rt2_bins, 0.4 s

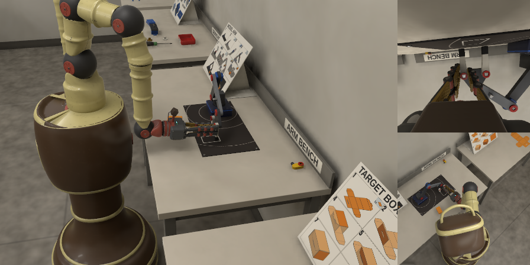R 525 -182 75, 99 0 -12, 0 100 6, 19. Base. Camera 195 -1495 901, 17 83 -53, 98 -20 0

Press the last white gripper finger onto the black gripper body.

0 122 128 127 128 128 128 255 128 128 128
